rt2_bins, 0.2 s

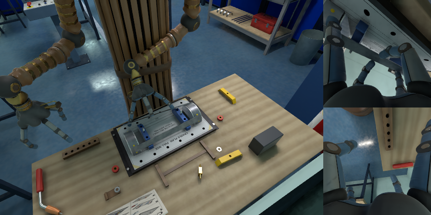R 299 -521 150, 0 0 -100, 76 -64 0, 149, tips 0 -84 179, 144 0 159, 0 85 179, -146 0 158. L 290 -27 85, 72 19 -67, -68 1 -73, 25, tips 0 21 163, 129 2 171, 0 -23 164, -117 -1 177. Base. Camera 885 -69 813, -65 11 -75, 23 97 -6

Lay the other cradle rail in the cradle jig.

0 128 128 128 128 128 128 60 128 128 128 128 128 128 128 128 128 128 128 128 130 128 125 128 128 128 242 128 128 128 128 128 128 128 128 128 128 128 128 128 128 128
